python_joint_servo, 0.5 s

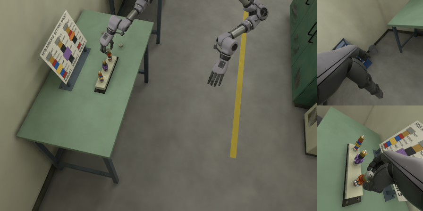R joints -3 7 94 -5 -56 19, 463 -343 160, -1 -1 -100, 96 -27 -1, 37, tips 15 21 125, 23 73 126, 5 73 125, -11 40 66, -27 38 59. L joints -24 56 122 30 -53 33, 408 432 305, 0 0 -100, -100 0 0, 96, tips 15 12 123, 26 -105 124, 5 -106 125, -16 -106 122, -40 -102 103. Torso joints 738. Base. Camera 1473 571 1677, -45 -21 -87, -48 88 3
right.servo_j([-0.055, 0.122, 1.643, -0.091, -0.981, 0.340])
right.gripper.move(0.037)
right.move_thumb(0.015, 0.021, 0.125)
right.move_index(0.023, 0.073, 0.126)
right.move_middle(0.005, 0.073, 0.125)
right.move_ring(-0.011, 0.040, 0.066)
right.move_little(-0.027, 0.038, 0.059)
left.servo_j([-0.411, 0.972, 2.124, 0.530, -0.932, 0.571])
left.gripper.move(0.096)
left.move_thumb(0.015, 0.012, 0.123)
left.move_index(0.026, -0.105, 0.124)
left.move_middle(0.005, -0.106, 0.125)
left.move_ring(-0.016, -0.106, 0.122)
left.move_little(-0.040, -0.102, 0.103)
torso.move(0.738)
base.move(0.000, 0.000, 0.000)

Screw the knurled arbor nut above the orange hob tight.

right.servo_j([0.110, 0.410, 1.506, 0.945, -1.266, -1.028])
right.move_ring(-0.012, 0.040, 0.065)
left.servo_j([-0.411, 0.972, 2.123, 0.528, -0.932, 0.571])
